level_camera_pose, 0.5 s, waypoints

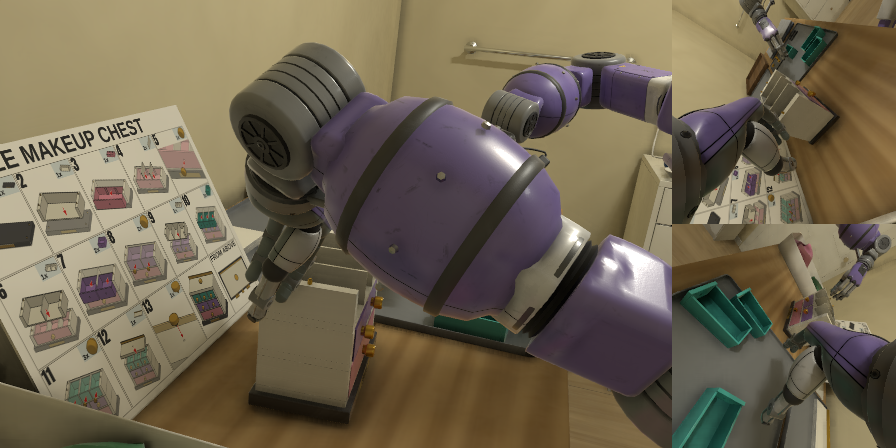R 185 332 961, -40 91 14, -33 0 -94, 96, tips 15 -13 123, 24 104 125, 6 106 125, -10 39 68. L -38 259 552, -33 94 10, -29 0 -96, 30, tips 15 -24 125, 21 -69 125, 4 -69 125, -13 -70 122. Base. Camera 426, 3 32 95, 100 -9 0
R546583490460591514467500406096t500500500i500500500m500500500r500500500 L491565388467594510471500404030t500500500i500500500m500500500r500500500 B500500500

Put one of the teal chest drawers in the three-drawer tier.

R546583490460591513468500405096i500502499r500501499 L491565388468594509471500404030t500500499 B477507500
